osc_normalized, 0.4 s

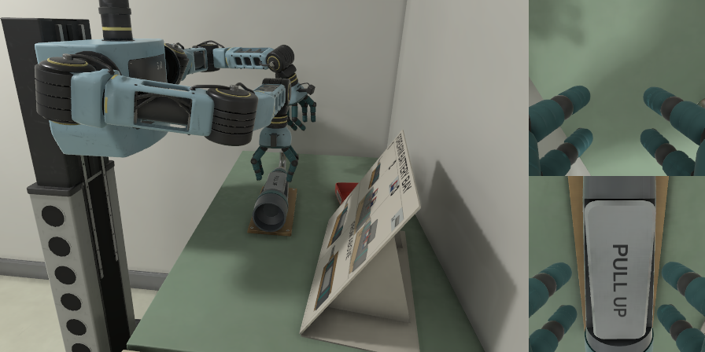R 394 123 889, 1 -1 -100, 100 0 1, 64, tips 19 -40 131, 19 40 131, -19 40 131, -19 -40 131. L 458 405 967, 36 16 -92, -56 -75 -35, 37, tips 18 27 131, 19 -27 131, -19 -27 131, -19 27 131. Base. Camera 484 -843 1269, -11 92 -37, 99 13 1

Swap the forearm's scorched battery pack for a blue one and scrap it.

[-0.153, -0.025, 0.431, 0.316, -0.271, 0.001, -0.15, 0.000, 0.000, 0.000, 0.000, 0.000, 0.000, 0.000, 0.000, 0.000, 0.000, 0.000, 0.000, -0.001, -0.002, 0.002, 0.000, 0.000, 0.000, 0.32, 0.000, 0.000, 0.000, 0.000, 0.000, 0.000, 0.000, 0.000, 0.000, 0.000, 0.000, 0.000, 0.000, 0.000, 0.000]
